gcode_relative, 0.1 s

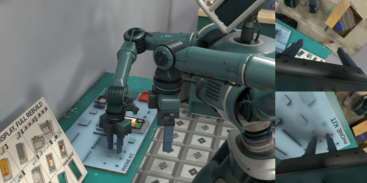R 416 -80 817, 0 0 -100, -74 67 0, 31. L 306 282 1098, 0 0 -100, 0 100 0, 110. Base. Camera 456 1147 1625, -8 -90 -43, -100 7 4

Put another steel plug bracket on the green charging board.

T1 G91 G1 X-0.3 Y-0.4 Z0.7 A0.0 B0.0 C-9.0 S25.7
